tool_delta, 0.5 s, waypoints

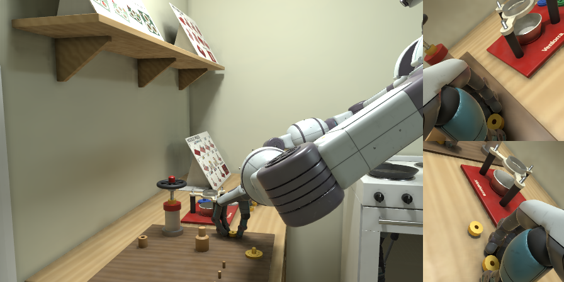R 178 434 1459, 0 100 0, -90 0 -44, 28, tips 21 34 153, 34 82 154, 9 82 154. L 66 428 1101, 0 100 0, 88 0 -48, 27, tips 22 -34 153, 33 -82 154, 9 -81 154. Base. Camera 457, 0 12 99, 100 1 0

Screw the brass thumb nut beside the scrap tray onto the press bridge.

R500500500500500500491t500501500i500498500m500491500 L500500500500500502479t500499500i501503500m500509500 B500500500
